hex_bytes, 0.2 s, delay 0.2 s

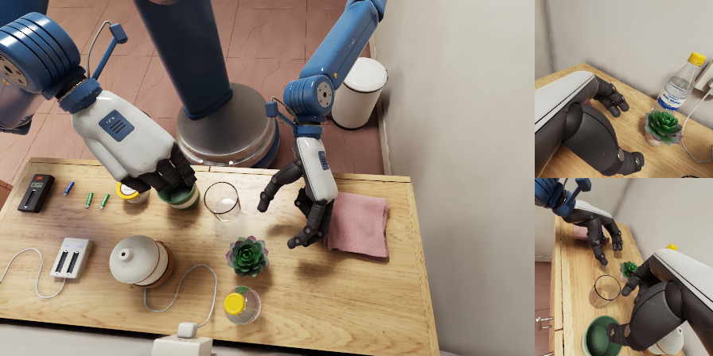R -213 491 268, 5 100 6, 74 0 -67, 38, tips 21 26 176, 22 107 178, 9 62 106, -14 57 94, -30 56 85. L 3 588 177, -55 67 -49, -66 0 75, 84, tips 21 -14 177, 33 -119 178, 8 -119 178, -14 -57 94, -31 -56 85. Camera 671, -4 90 44, 100 4 0

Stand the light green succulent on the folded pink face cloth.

800800800800800800B8B8008008008008008008008008008008008008008008008347F894981B7FC801638800800800800800800800800800800800800800800800
